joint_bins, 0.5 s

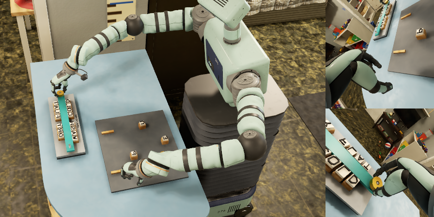R joints 87 36 -68 51 78 -63 55, 742 -151 56, 1 0 -100, 100 5 1, 9, tips 2 24 105, 22 55 105, 5 37 59. L joints 89 92 -90 92 138 -47 -26, 556 379 105, 0 0 -100, -74 67 0, 27, tips 12 -12 104, 13 -67 105, 5 -36 62. Torso joints 180. Base. Camera 764 1157 1308, -25 -65 -72, -96 28 8

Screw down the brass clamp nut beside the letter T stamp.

128 128 128 129 128 128 128 43 131 118 129 124 138 130 128 128 128 128 128 128 128 128 128 128 87 128 128 128 128 128 128 128 128 128 128 128 128 128
